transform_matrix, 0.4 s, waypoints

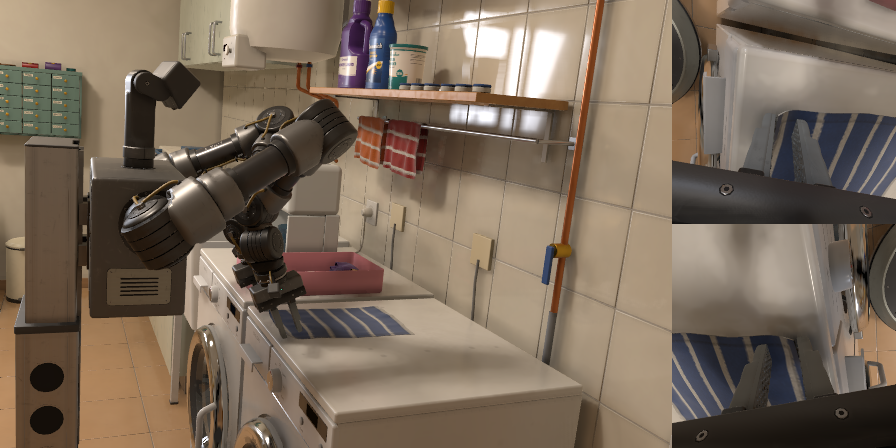R 379 -97 872, 37 0 -93, -93 0 -37, 26. L 378 83 873, 37 0 -93, 93 0 37, 18. Base. Camera -55 -1429 1375, 36 92 -18, 93 -35 8
right matrix: 0.001 -0.928 0.372 0.379 -1.000 -0.001 0.000 -0.097 0.000 -0.372 -0.928 0.872; gripper: 0.026
left matrix: 0.002 0.928 0.374 0.378 1.000 -0.001 -0.002 0.083 -0.002 0.374 -0.928 0.873; gripper: 0.018
base: 0.000 0.000 0.000

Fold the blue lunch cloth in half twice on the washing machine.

right matrix: 0.002 -0.932 0.363 0.376 -1.000 0.000 0.004 -0.097 -0.004 -0.363 -0.932 0.883; gripper: 0.030
left matrix: 0.002 0.932 0.363 0.375 1.000 -0.003 0.001 0.083 0.002 0.363 -0.932 0.883; gripper: 0.033
